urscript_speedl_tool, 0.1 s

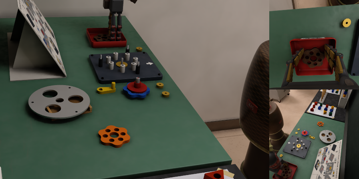R -36 670 1573, 0 100 0, 26 0 -97, 80. Camera 693, 4 51 86, 100 -9 0

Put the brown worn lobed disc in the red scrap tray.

speedl(in_tool([0.000, 0.000, 0.000, 0.00, 0.00, 0.00]), a=5)
rq_move(82)
